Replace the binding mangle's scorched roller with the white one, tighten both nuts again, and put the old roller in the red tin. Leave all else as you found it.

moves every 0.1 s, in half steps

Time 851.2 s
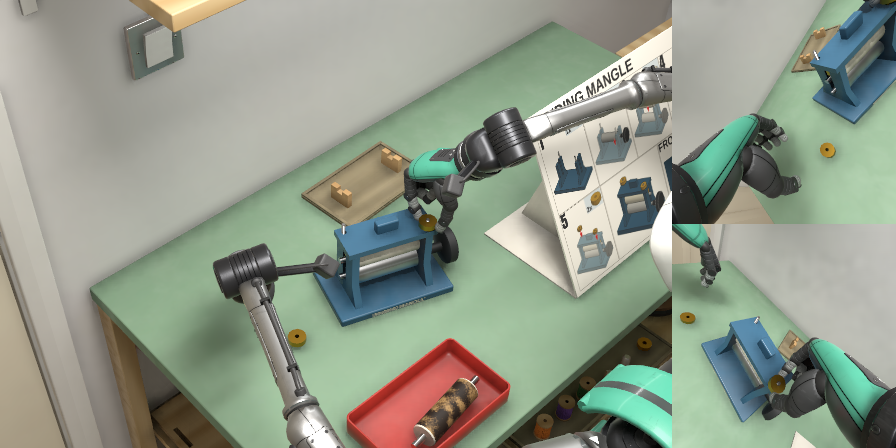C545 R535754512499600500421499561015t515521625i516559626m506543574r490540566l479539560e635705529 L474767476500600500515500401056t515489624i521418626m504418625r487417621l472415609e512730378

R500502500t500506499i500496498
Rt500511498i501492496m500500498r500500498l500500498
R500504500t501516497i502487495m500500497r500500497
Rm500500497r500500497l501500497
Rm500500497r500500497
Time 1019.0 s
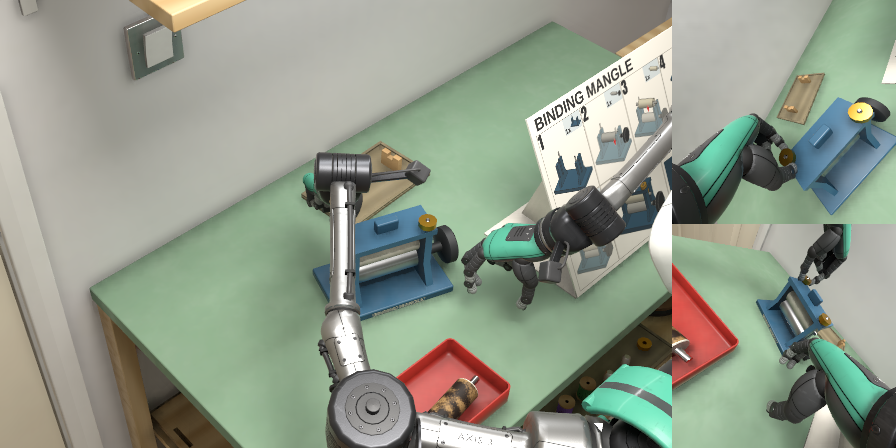C545 R562771490499600500413500550059t515510624i524584626m506584625r490540566l479539560e647706534 L504754507500600499512499401012t517472624i515435625m507455563r490458557l478459551e512726402

L500504500500534500500
L500502500500532500500t496486496r499499499
L500502500500532500500
L498504501500532500500
L498504501500532500500
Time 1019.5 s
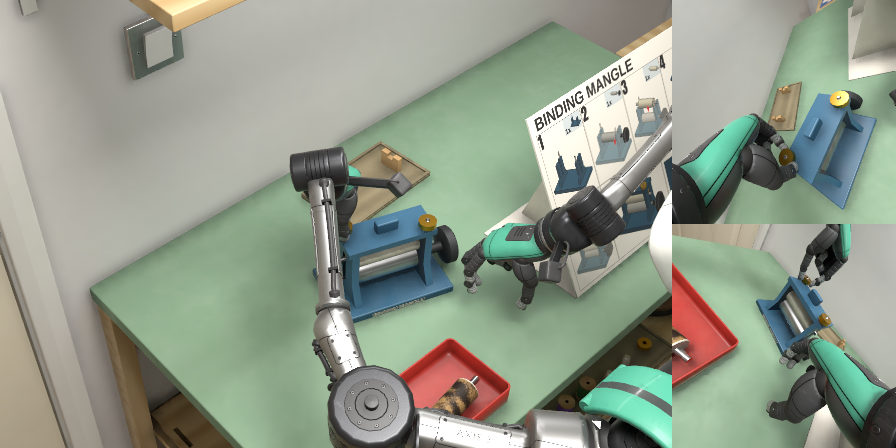C545 R562771490499600500413500550059t515510624i524584626m506584625r490540566l479539560e647706534 L504754507500600499480499402011t519471624i515435625m507455563r489457556l478459551e512728405

L500504500500534500500t493487496i502514496
L500500500500492500500
hold
hold
hold
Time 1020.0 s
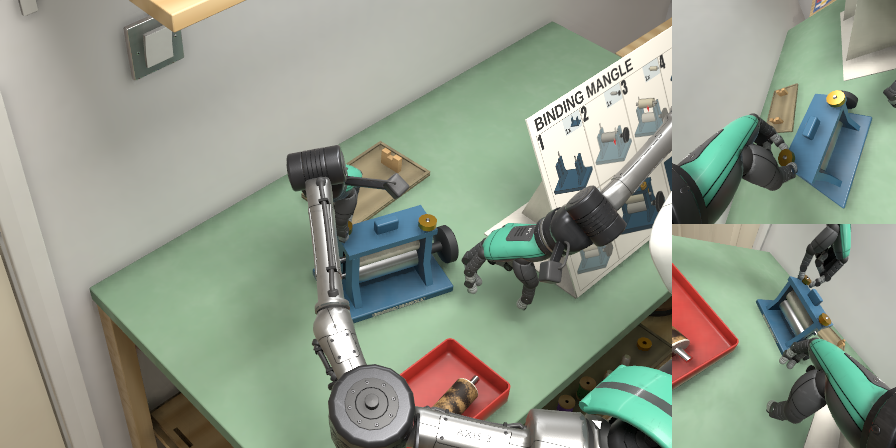C545 R562771490499600500413500550059t515510624i524584626m506584625r490540566l479539560e647706534 L505754507500600499478499402011t517471624i515435625m507455563r489457556l478459551e512729406

hold
L500500500t496492498i502510498
Lt499498500i500502500
Lt500501500i500499500
Lt500501500i500499500
Lt499502500i500498500
Lt499503500i500498500
Lt499504500i500497500
Lt499504500
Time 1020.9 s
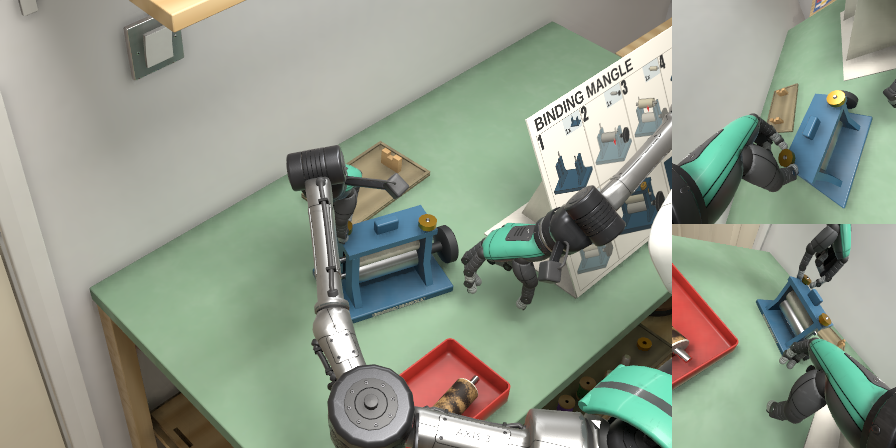C545 R562771490500600500413500550059t515510624i524584626m506584625r490540566l479539560e647706534 L505754507500600499478499402015t518474624i515432626m507455563r489457556l478459551e512729406

hold
Lt500503500
hold
L500500500
hold
hold
hold
Lt499500500
hold
hold
Lt500499500
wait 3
Lt500499500
L500498500
hold
Lm500500501r500501501l500500501
Lt499500500m500501505r501503503
Lt498501501i500499500m500502507r500502506l501502505
L502500499500496500500m500501507r500501506l500501503
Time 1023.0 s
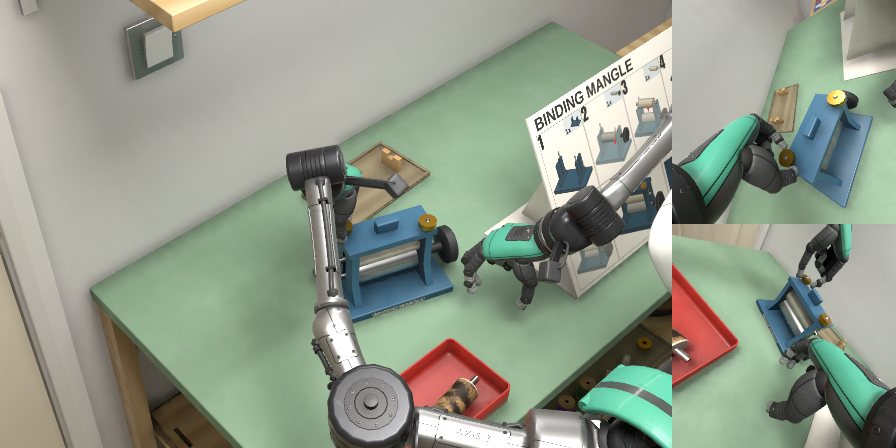C545 R562772490500600500413500550059t515510624i524584626m506584625r490540566l479539560e647706534 L505754507500600499478499402019t517476624i515430626m507457568r490460559l478459553e512729406

L500500500500474500500t499501500m500500503l501503504
L499500498500450500500m500500502l501502503
L501500497500438500500m499500502r500500502
L502500499500436500500r500500502l500500501
L501500502500436500500m500499502l500499501
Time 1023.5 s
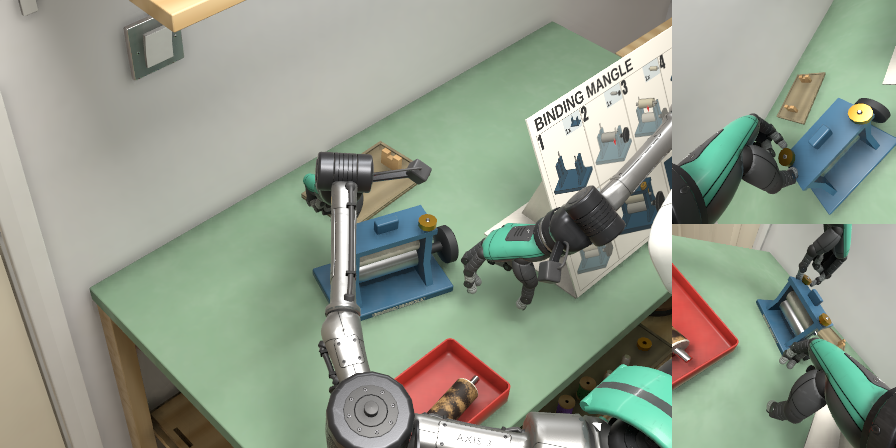C545 R562771490500600500413500550059t515510624i524584626m506584625r490540566l479539560e647706534 L505754507501600499519499402020t515477624i515429626m506457572r490460564l479462558e511727402

L501500502500436500500
L500500500500436500500l500499501
L500498500500436500500
L500498500500442500500
L500498500498462501500
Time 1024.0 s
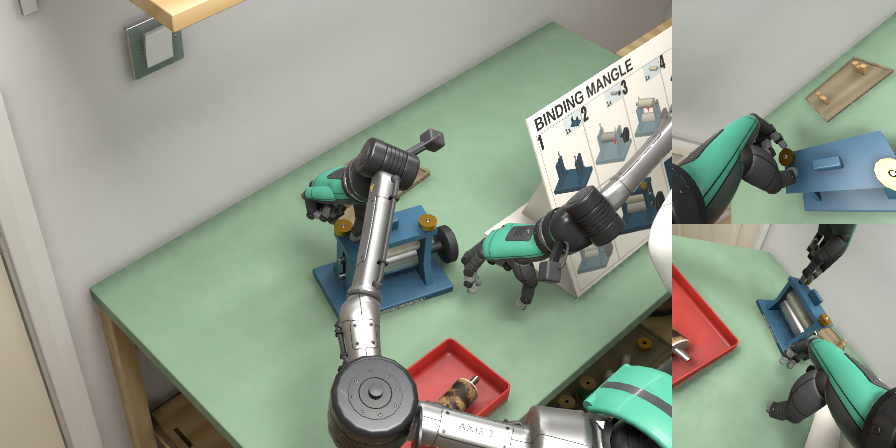C545 R562772490500600500413500550059t515510624i524584626m506584625r490540566l479539560e647706534 L504754507502600500569499428020t515477624i515429626m507456573r490460565l479461559e512724406

Lr500500501
L500500500
Lm500500501
hold
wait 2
Lt500496500i500506500
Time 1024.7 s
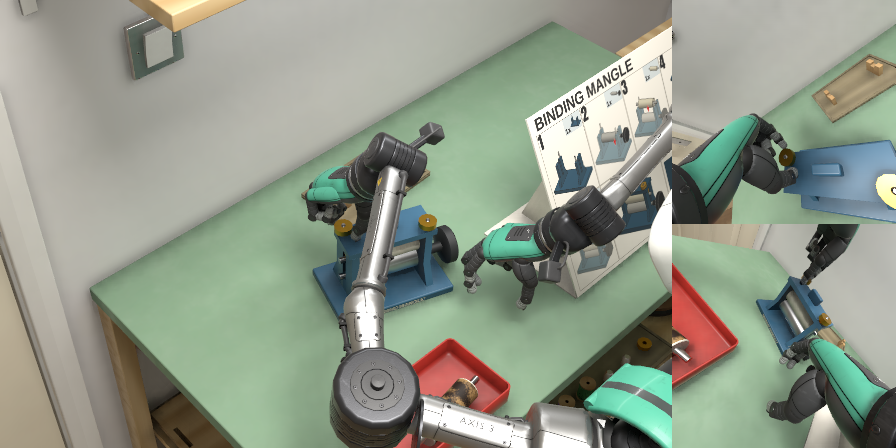C545 R562772490500600500413500550059t515510624i524584626m506584625r490540566l479539560e647706534 L504754507501600499574498432020t515477624i515429626m507456574r490460566l479461559e513724407

hold
Lt499496500i500506500
Lt500496500i501507500
Lt500496500i500502499
L502500499t500499500i500504499
L502502499t500495499i501509498m500500499r500500499
Lt501490497i502514496m500500497r500500497l500500497
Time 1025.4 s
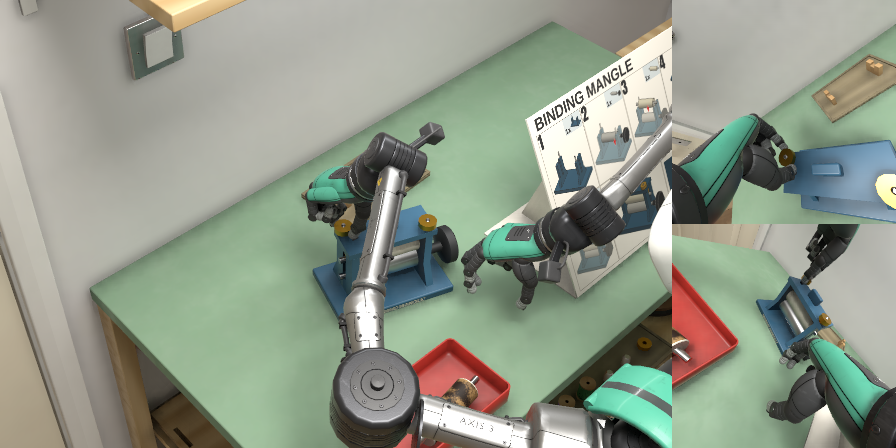C545 R562772490500600500413500550059t515510624i524584626m506584625r490540566l479539560e647706534 L504754507501600499574498432012t515472624i515435626m507456574r490460565l479461559e513724407

L502504499t501487496i503517495l501500497
L502504499m500500497r500500497
Lm500500497r500500497l501499498
Lm500500497l500500498
Lm500500497r500500497l500500498
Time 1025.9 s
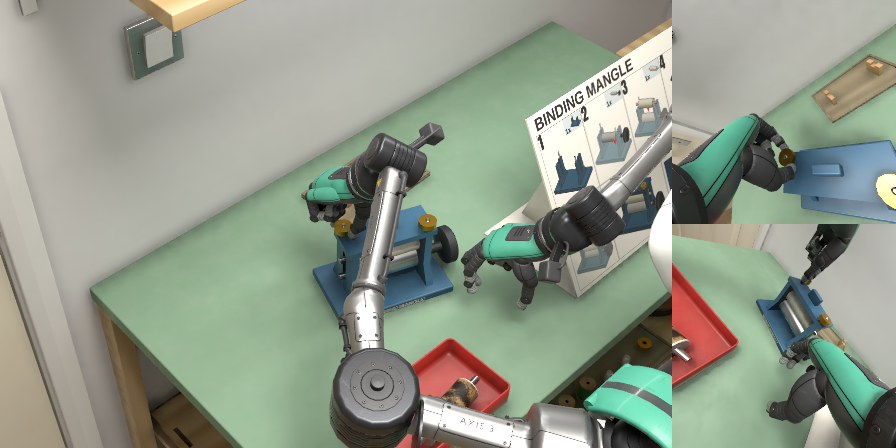C545 R562772490500600500413500550059t515510624i524584626m506584625r490540566l479539560e647706534 L504754507501600499574498433011t515472624i515436626m507456569r490460561l479460555e513724407

L500504500m500500497l500500498
Lm500500497r500499497l500499498
hold
L502502499m500500497r500499498l500499498
hold
hold
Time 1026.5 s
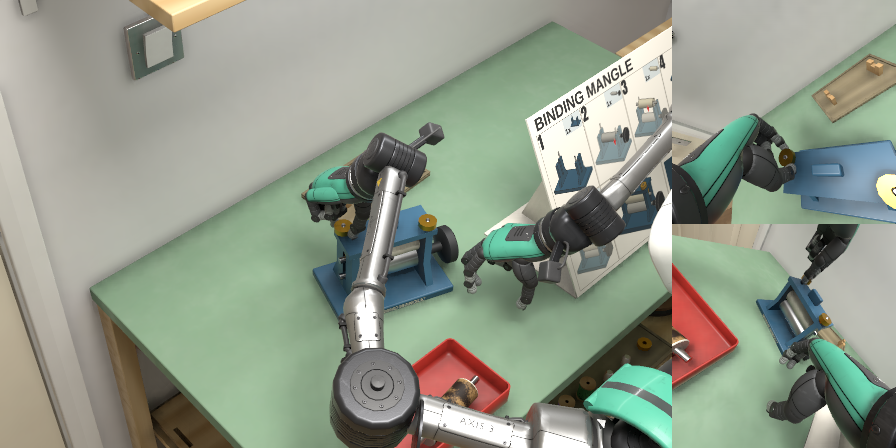C545 R562772490500600500413500550059t515510624i524584626m506584625r490540566l479539560e647706534 L504754507501600499574498433011t515472624i516436626m507456564r490459557l478459551e513724407

L500504500m500499499r500499499l500499499
hold
L500502500
hold
hold
L502504499
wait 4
L500502500500506500500
L500502500500514500500
L500504500500520500500
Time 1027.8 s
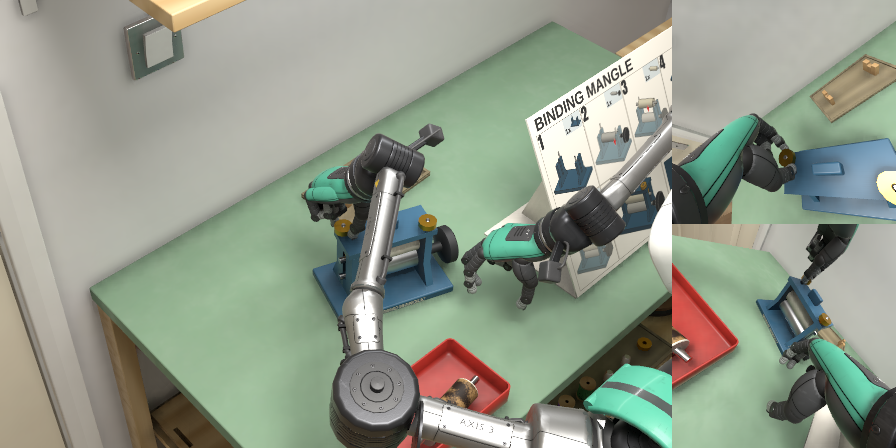C545 R562772490500600500413500550059t515510624i524584626m506584625r490540566l479539560e647706534 L504754507501600499571498429012t516472624i515436626m507455563r490458556l478458551e513724407

L502504499500522500500
L502502499500522500500
L503502501500524500500
L501502502500524500500
L501504502500524500500t497487497r500499499
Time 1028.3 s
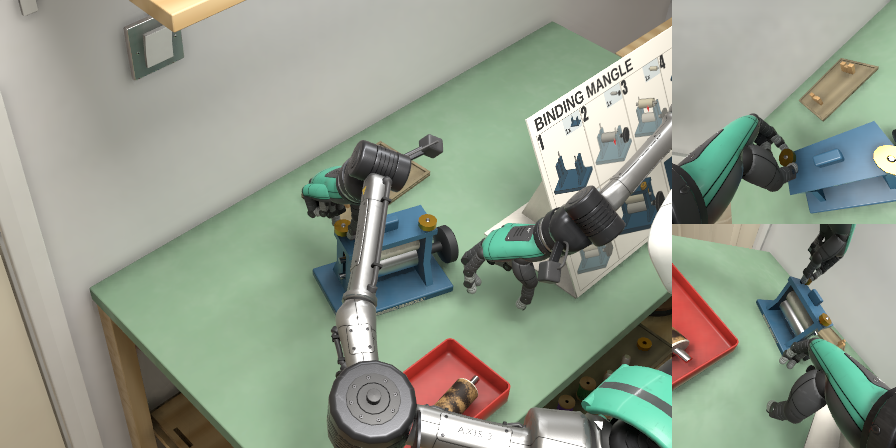C545 R561772490500600500413500550059t515510624i524584626m506584625r490540566l479539560e647706534 L504754507501600499555498417012t519472624i515437626m507455563r490458556l478458551e512726404

L500504500500524500500
L501502502502524499500t495487497
L501504502502524499500
L500504500500524500500t493487496
L499500498498490501500
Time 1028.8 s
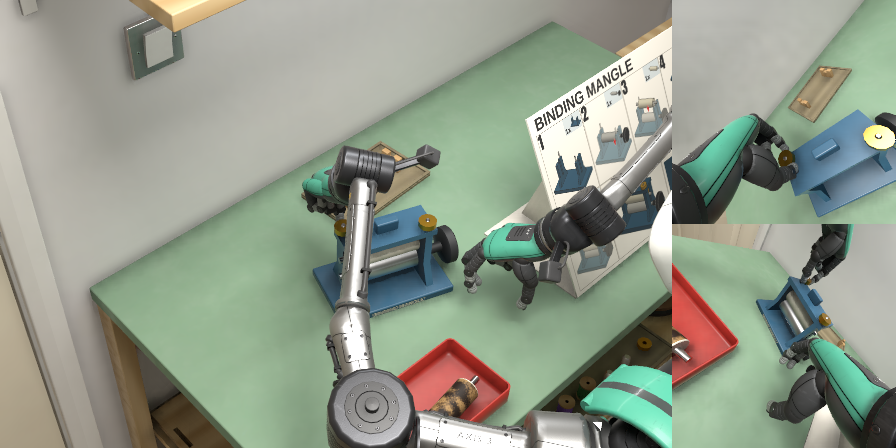C545 R562771490499600500413500550059t515510624i524584626m506584625r490540566l479539560e647706534 L505754508501600499537498407011t518472624i516437626m507455563r490457556l478458550e512727403

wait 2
L493500497
hold
L499500498500500500500t498494499i501507498
Lt499500500i499500500
Lt500501500i500499500
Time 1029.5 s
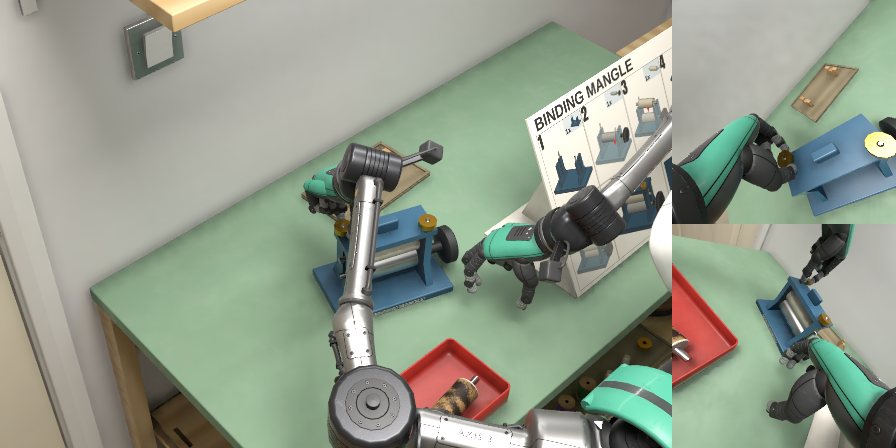C545 R562771490499600500413500550059t515510624i524584626m506584625r490540566l479539560e647706534 L505754508501600499545498411012t516473624i516436626m507455563r490457556l478458550e512727404

Lt500502500i500499500
Lt499502500i500499500
Lt500503500i500498500
Lt499506500i500493499m500501504r500501504l500501503
Lt499506500i500493499m500501506r500501503
Lt498506500i499496500m499500506r500502506l501502506
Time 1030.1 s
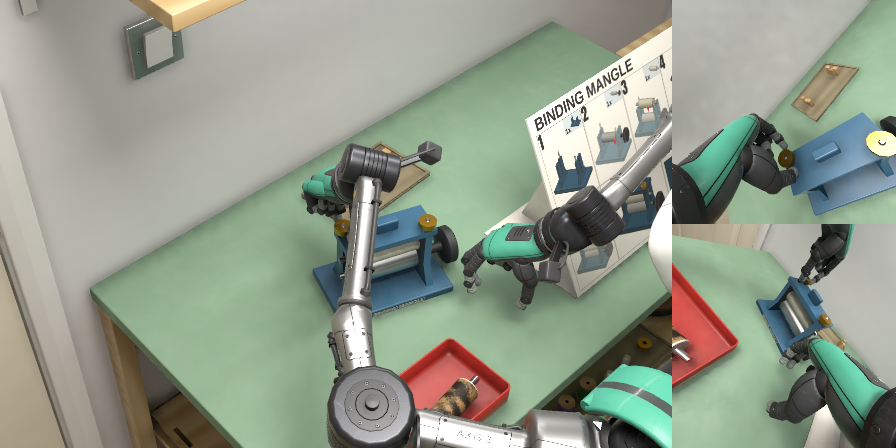C545 R562772490500600500413500550059t515510624i524584626m506584625r490540566l479539560e647706534 L505754507501600498545498411021t516478624i516429625m507456566r490458558l478459553e512727404

Li499500500m499500506r500501504l500501503
Lm500500505r500500504
Lm500501504r500500503l500500502
Lm500500502
Lr500500502
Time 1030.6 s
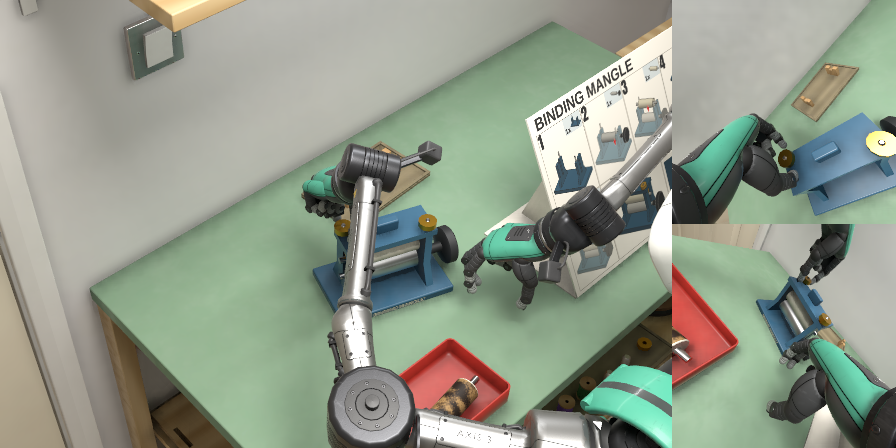C545 R562772490500600500413500550059t515510624i524584626m506584625r490540566l479539560e647706534 L505754507501600498545498411024t515481624i515429625m506457574r490459565l478460558e512727404

Lt500500501r500500502l500500502
Lt500499501r500501501
Ll501501502
Lt500499500
Lt500499500
hold
Lt500498499
L500500500
L500498500m500500501
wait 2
L502498499500486500500t500498500
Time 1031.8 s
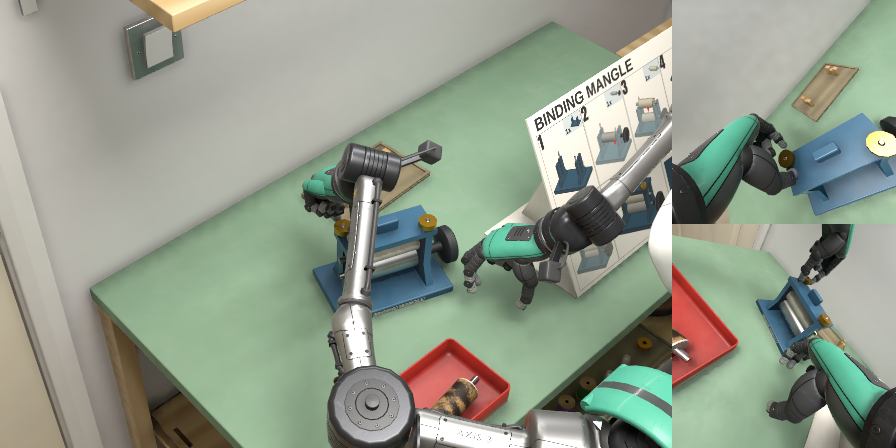C545 R562772490500600500413500550059t515510624i524584626m506584625r490540566l479539560e647706534 L505754507501600498546498411021t515479624i515429625m506457574r490460566l479461560e512727404

L502500499500462500500
L500500500500444500500
L500498500500436500500
L500498500498436501500
L499498498498436501500
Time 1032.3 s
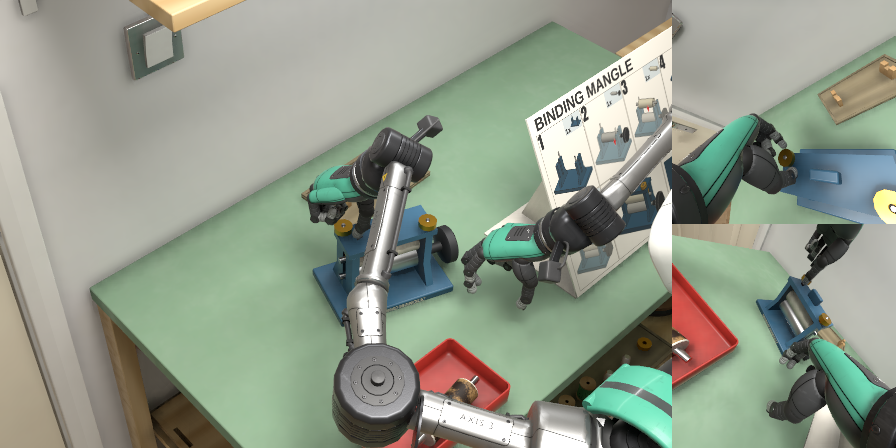C545 R562772490500600500413500550059t515510624i524584626m506584625r490540566l479539560e647706534 L505754507502600499584498445020t515477624i515429625m506457574r490460566l479461560e513725410

L501500497498436501500
L502500499500436500500
L502498499500436500500
L500498500498450501500
L500500500498476501500
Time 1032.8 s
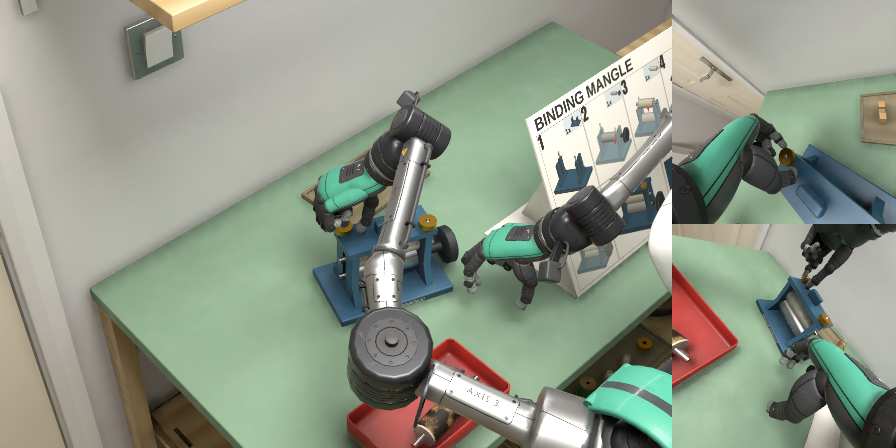C545 R562772490500600500413500550059t515510624i524584626m506584625r490540566l479539560e647706534 L505754507502600500600498494020t515477624i515429625m506457574r490460566l479461560e517723421

L500500500
hold
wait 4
Lt500499500i500502500
Lt500497500i500504500
Li500504500
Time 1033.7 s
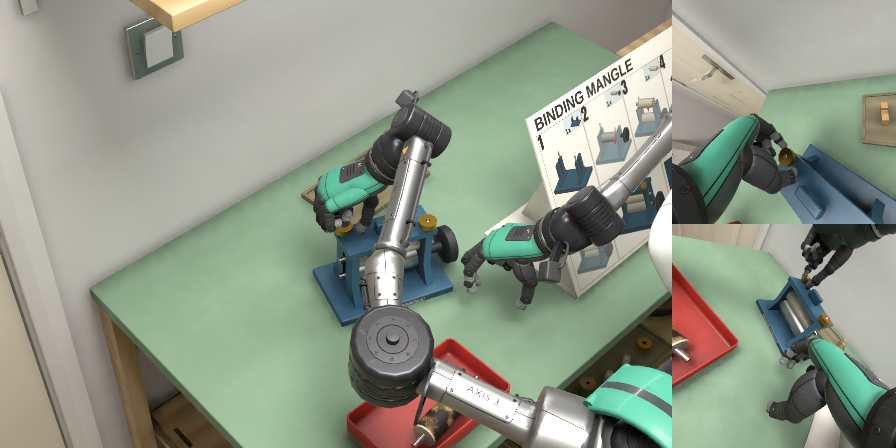C545 R562772490500600500413500550059t515510624i524584626m506584625r490540566l479539560e647706534 L505754507502600500600498494018t515476624i515430625m506457574r490460566l479461560e518723422

Lt500497500i500505500
Lt500497500i500505500
Lt500497500i500501500
Lt500497501i500499500
Lt500497501
Lt500495499i501508499m500500499l500500499
L500502500t502484494i503520494m500500497r500499498l500500498
L500504500t503474489i505530488r500500497l500500497
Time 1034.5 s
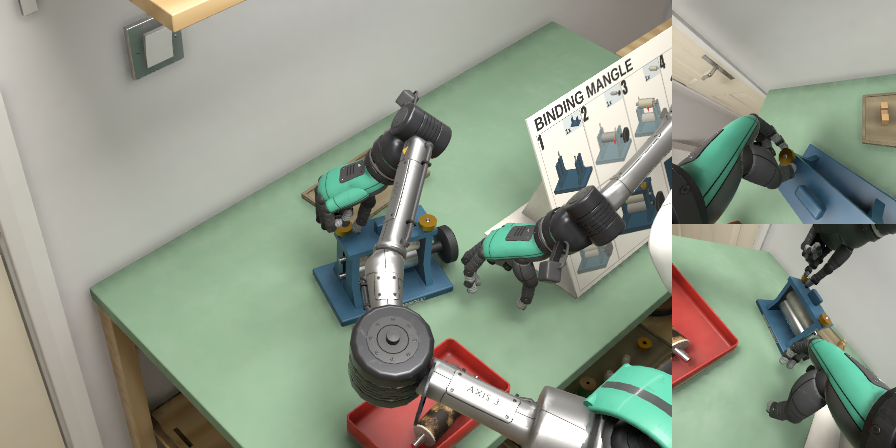C545 R562772490500600500413500550059t515510624i524584626m506584625r490540566l479539560e647706534 L504754507502600500600498494010t515470624i515434626m506457573r490460565l479461559e518723422

L500504500t503472488i505530487m500500497l501500497
L502504499t503471488i505530487m500500497r500500497
Lt503472489m500500497r500500497l501499497
Lm500500497
Lm500500497r499500497l500500498
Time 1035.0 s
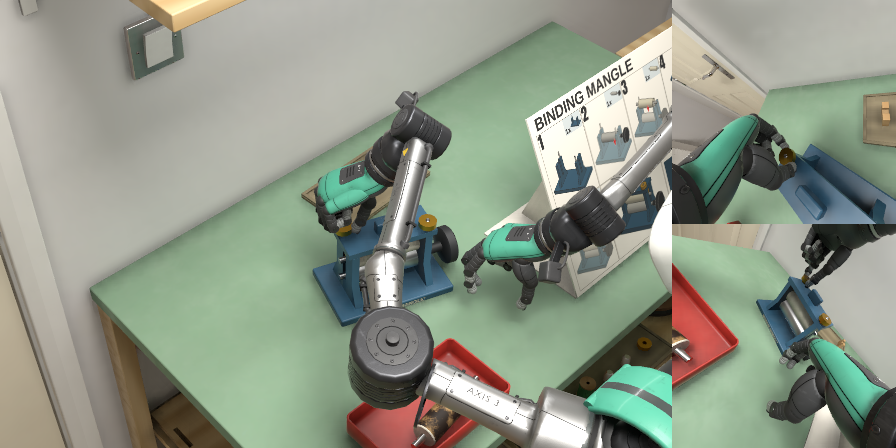C545 R562771490500600500413500550059t515510624i524584626m506584625r490540566l479539560e647706534 L504754507502600500600498494009t516470624i517435625m507456568r491460560l480460554e518723422

Lm500500497l500500498
Lm500500497r500499497l500500498
hold
Lm500499498l500499499
L501502502
L501502502500500500500m500499498r499499499l500499499
hold
L500504500
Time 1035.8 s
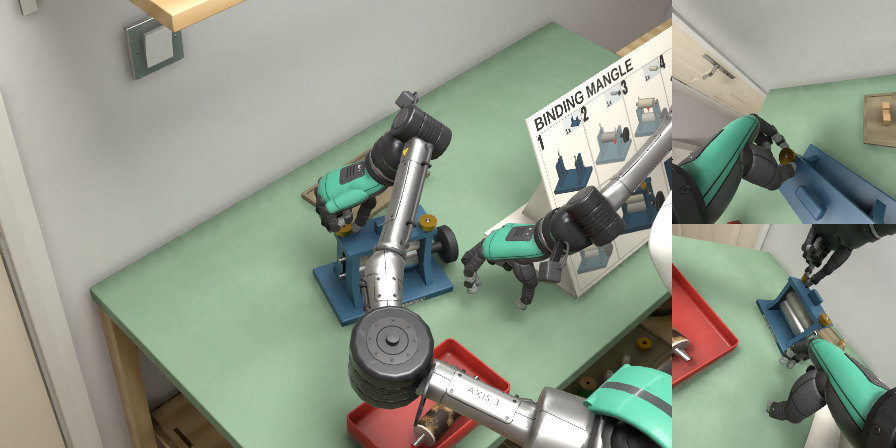C545 R562771490500600500413500550059t515510624i524584626m506584625r490540566l479539560e647706534 L504754507502600501600498495010t516470624i517435625m507455562r490458556l479459551e518723422

Lr500498499l500499499
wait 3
L501502502
hold
L501504502
hold
hold
L500502500
hold
hold
L500504500500506500500
L500504500500514500500
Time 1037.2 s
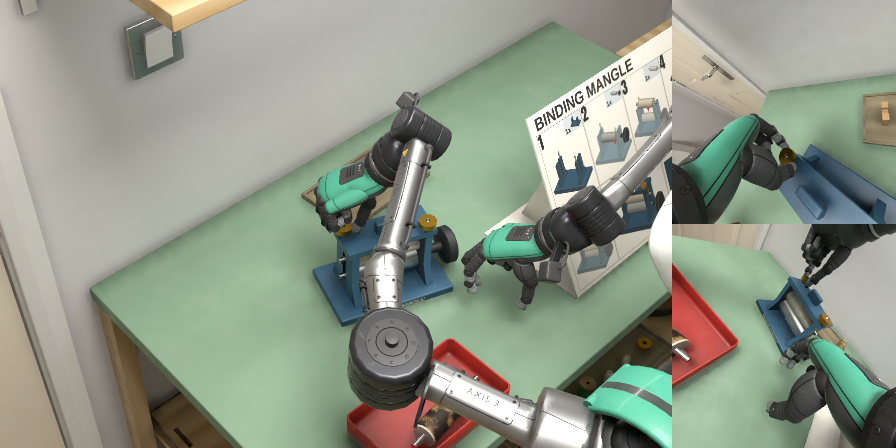C545 R562771490499600500413500550059t515510624i524584626m506584625r490540566l479539560e647706534 L504754507502600501600498492010t517470624i517435625m507455562r490457556l478458550e517724421

L500504500500520500500
L501502502500522500500
L501504502500524500500
L501504502500524500500
L500504500499524498500
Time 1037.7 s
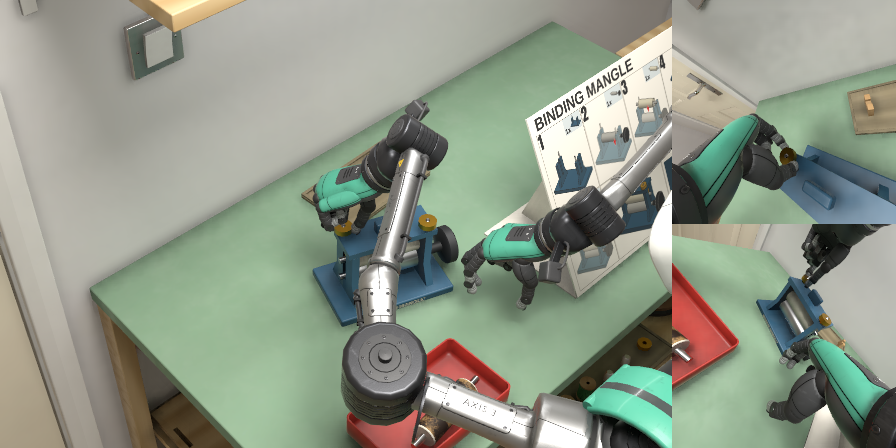C545 R562771490499600500413500550059t515510624i524584626m506584625r490540566l479539560e647706534 L504754506502600500596499473010t520470624i517435625m507455562r490457556l478458550e515724417

L501504502499524498500t497472488i504530487
L501504502500524500500
L502504499500524500500
L500504500500524500500t494472489
L501504502500526500500
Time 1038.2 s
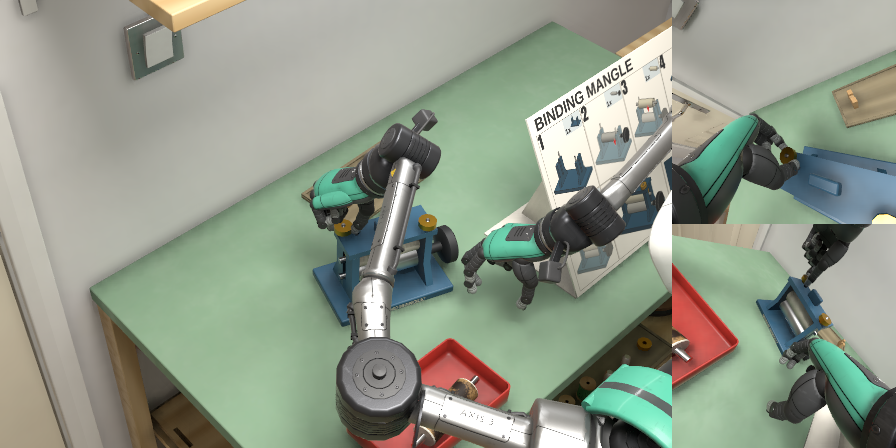C545 R562771490499600500413500550059t515510624i524584626m506584625r490540566l479539560e647706534 L504754506501600500589499455009t523469624i515435625m507455562r490457556l478458550e514726413

L501504502500526500500
L500504500499524498500t490473489i506531487
L500504500499524498500
L497504495500524500500
L495504496500524500500
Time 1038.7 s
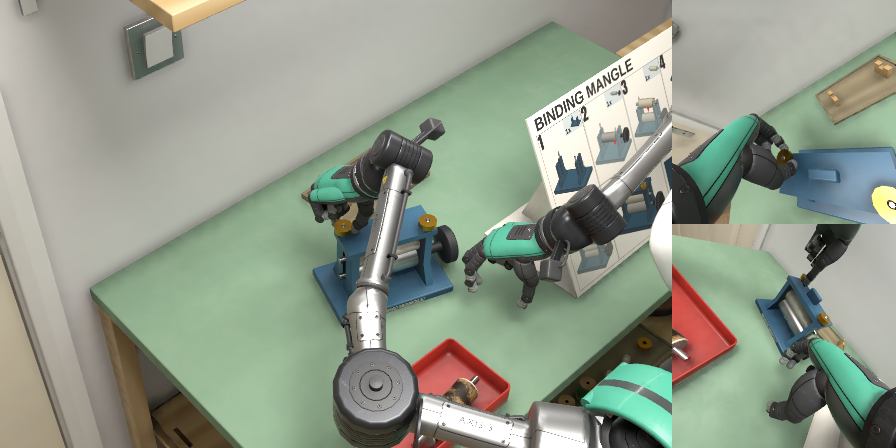C545 R562772491499600500413500550059t515510624i524584626m506584625r490540566l479539560e647706534 L505755508501600500577499436007t520468623i515436625m507455562r490457556l478458550e513727409

L496504498500522500500
L496504498500522500500t492474489i506530486
L496504498500522500500
L497504499499524498500
L495504496498522501500
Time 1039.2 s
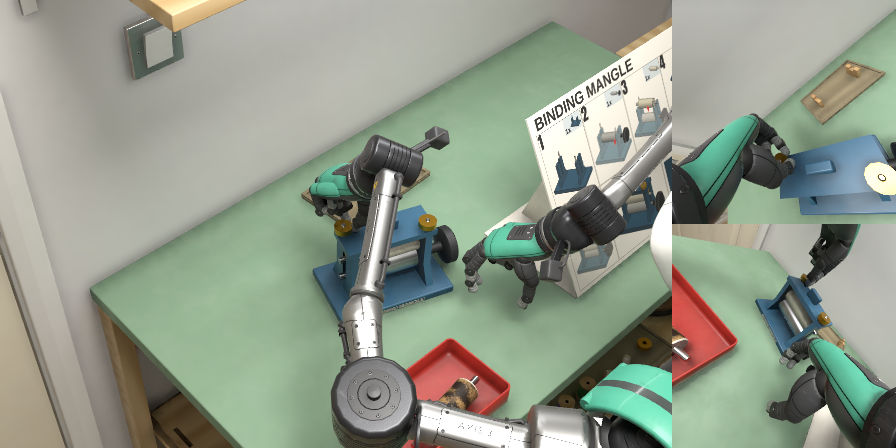C545 R562772491499600500413500550059t515510624i524584626m506584625r490540566l479539560e647706534 L507755509502600499562498422000t517464622i517445622m507455562r490457556l478458550e512729408

L490504492498522501500t494478490i504520490
L486504492500522500500t502478491i503514494
L482504494500516500500t502478491
Li502511495
Lt502476489i503512494
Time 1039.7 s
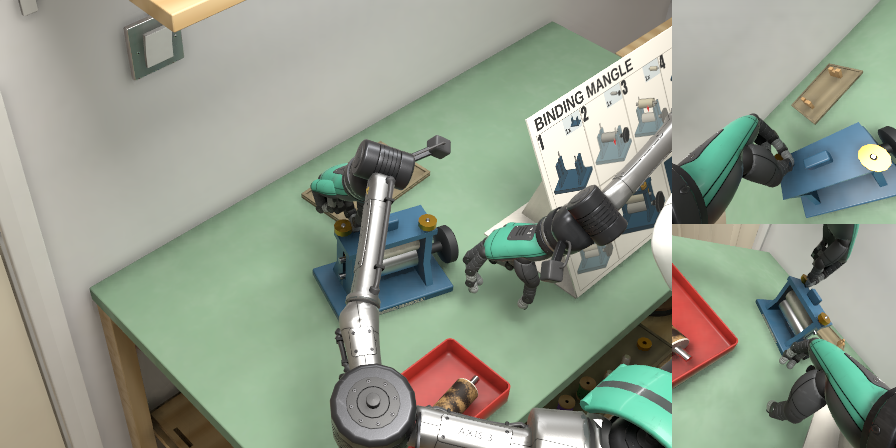C545 R562771490499600500413499550059t515510624i524584626m506584625r490540566l479539560e647706534 L507755509502600499551498414000t517461622i518456619m507455562r490457556l478458550e512730406

Lt502475489
Lt498504502i497486506m500501512r500503510l501503509
L486506497498514501500i498489506
L489506502498538501500i498490506r500502508
L493508500500558500500
L498508497500566500500i500502501
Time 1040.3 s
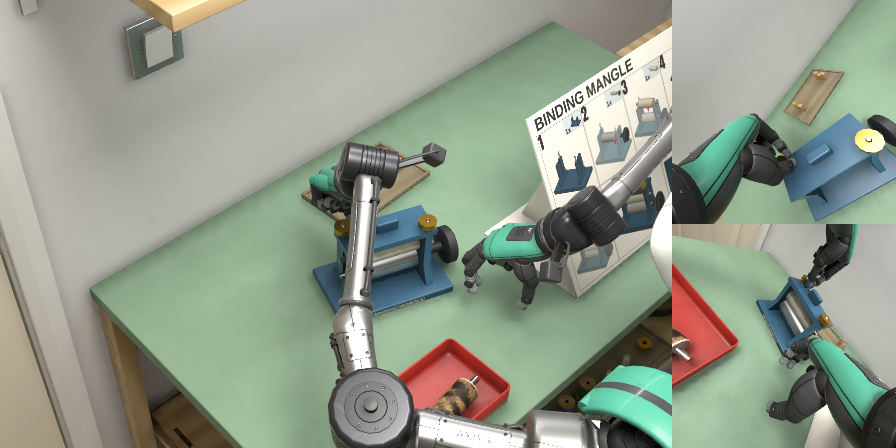C545 R562771490499600500413500549059t515510624i524584626m506584625r490540566l479539560e647706534 L507754509501600498529498404000t519464624i516446625m507456574r490460566l479461559e512731406

L499508494500566500500t496491498i501508497m500500499
L500506496500566500500t497481493i503519491m500500497r500500497l500500498
L501506497500566500500t499471487i507530483
L504506495499568498500i506531483m500500497r500500497l501500497
L508506490497570499500t496482491m500500497r500500497l501499497
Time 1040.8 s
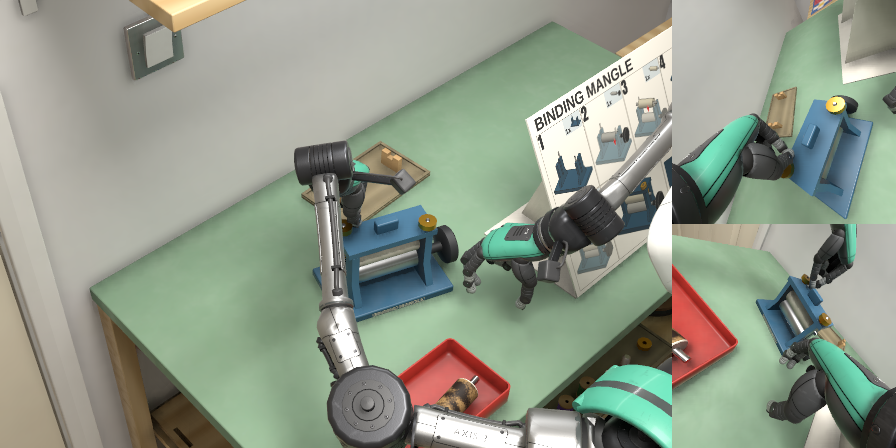C545 R561772491500600500413500550059t515510624i524584626m506584625r490540566l479539560e647706534 L507755510500600499471499404000t523451620i516446626m507456571r490460563l479461557e513734410

L499498498500474500500m500500497r500500497
L501498497m500500497r500500497l500500498
Lt495483491i506529484m500500497r500500497l500500498
Lt495483491m500500497l500500498
Li506530484m500500497r500499498l500499498
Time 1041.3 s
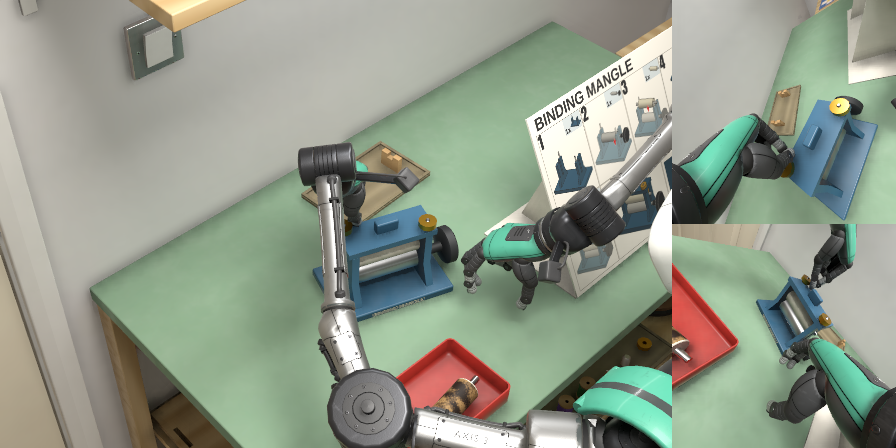C545 R561772490500600500413500550059t515510624i524584626m506584625r490540566l479539560e647706534 L507754510500600499482499402000t524451620i516447625m507456566r490460559l479460553e513734409

L500500500500500500500t494487493i505526487m500500499l500500499
Lt493502499i502509495m500500502r500500502l500500502
Lt491519504i499489500m500500505r500501506l500501506
Lt491525504i498481500m500500506l500501505
L498500497
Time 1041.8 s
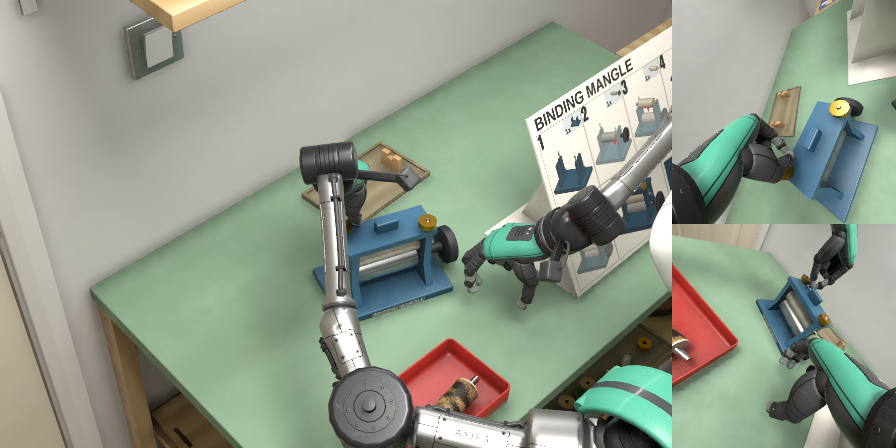C545 R562771490499600500413500550059t515510624i524584626m506584625r490540566l479539560e647706534 L508754510500600499482499402000t522456621i516439625m507456569r490460563l479461557e513734409

Lt492525504r500500502l500500502
Lt491524503m499500502r500500502
Lt489522502
Lt488524501m500500502r500499501
Lt487525501m500500502
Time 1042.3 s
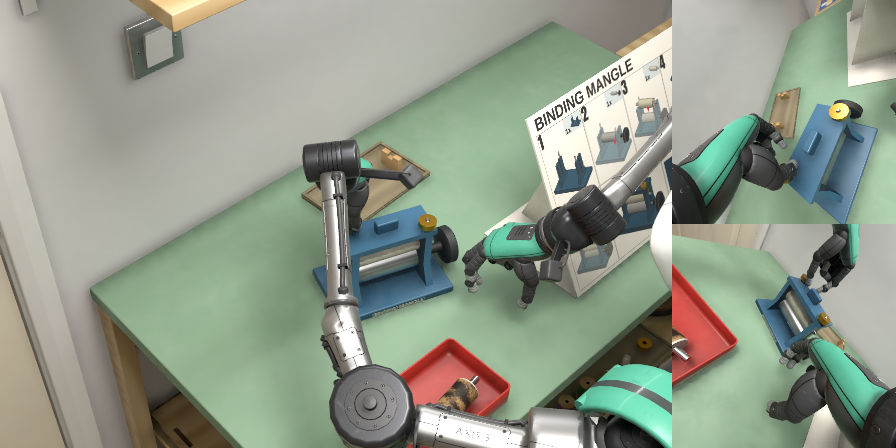C545 R562772491499600500413500550059t515510624i524584626m506584625r490540566l479539560e647706534 L509754511500600499482499402011t520469622i515429625m506456573r490460565l479461559e513734410

Lt486525501
Lt486526501
Lt485527501
Lt484528500
hold
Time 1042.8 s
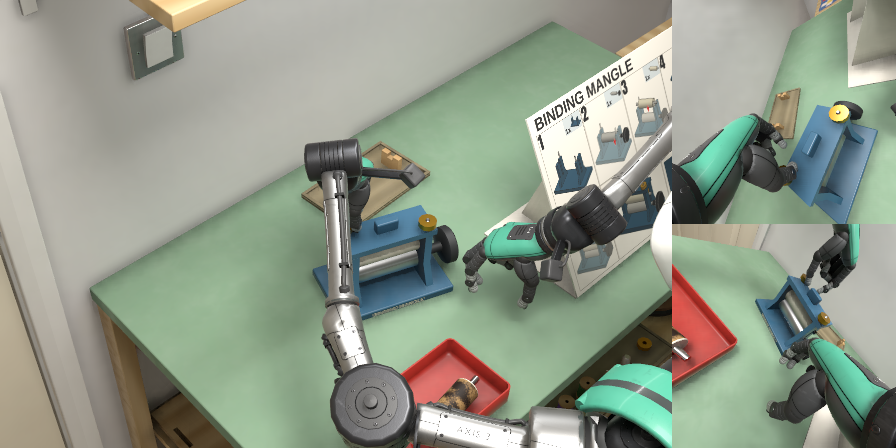C545 R562771491499600500413500550059t515510624i524584626m506584625r490540566l479539560e647706534 L509754511500600499482499402014t518471623i515429625m506456574r490460566l479461559e513734410

Lt484527500
Lt484527500
Lt483528500
Lt483528499
Lt482529498
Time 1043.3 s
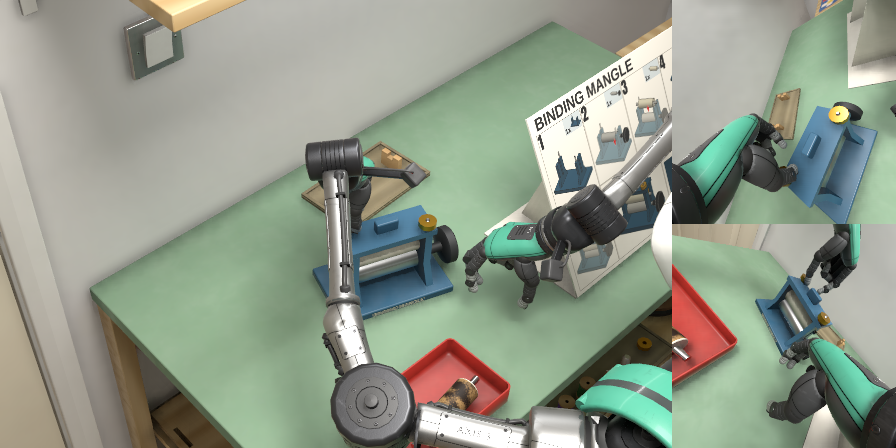C545 R562771491499600500413500550059t515510624i524584626m506584625r490540566l479539560e647706534 L510754511500600500482500402017t517474624i515429625m506456574r490460566l479461559e513734410

hold
Lt482529498
Lt482529498
Lt482530497
hold
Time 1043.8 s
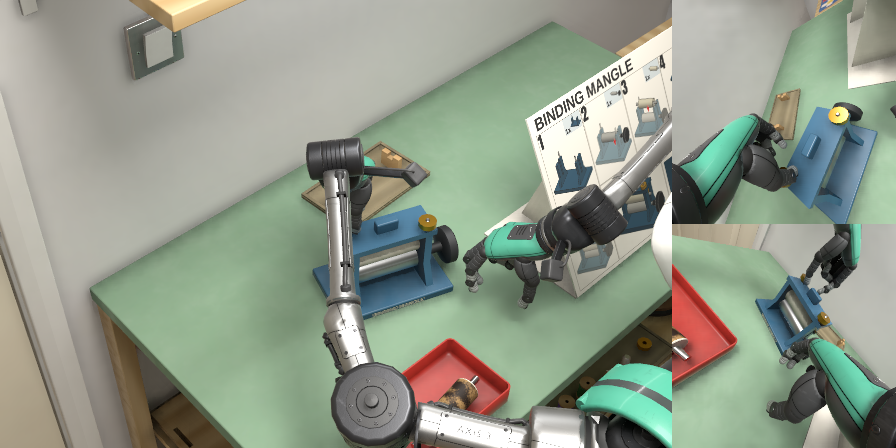C545 R562771491499600500413500550059t515510624i524584626m506584625r490540566l479539560e647706534 L510754512500600500482500402018t516475624i515429625m506456574r490460566l479461559e513734410

L480504487
Lt482530497
L479504485t482528497
Lt482526497
Lt482525497
Lt482524497
